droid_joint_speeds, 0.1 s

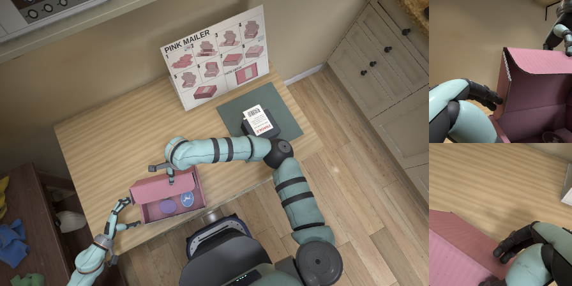R joints 74 31 -51 95 114 -113 132, 441 23 1070, -50 41 -77, 79 -15 -59, 35, tips 13 15 104, 18 63 106, 4 63 105. L joints 13 74 -38 117 -17 12 121, 403 194 988, 5 -83 -55, -92 18 -34, 73, tips 13 3 105, 18 -82 106, 4 -82 105. Torso joints 312. Base. Camera 262 -54 1940, 24 -12 -96, -45 -89 0

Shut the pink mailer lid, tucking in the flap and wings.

[0.00, 0.00, 0.00, 0.00, 0.00, 0.00, 0.00, 0.74, 0.000, 0.000, 0.000, 0.000, 0.000, 0.000, 0.000, 0.000, 0.000, 0.05, -0.01, -0.05, 0.04, 0.01, -0.08, 0.03, 0.10, 0.000, 0.000, 0.000, 0.000, 0.000, 0.000, 0.000, 0.000, 0.000, 0.000, 0.000, 0.000, 0.00]
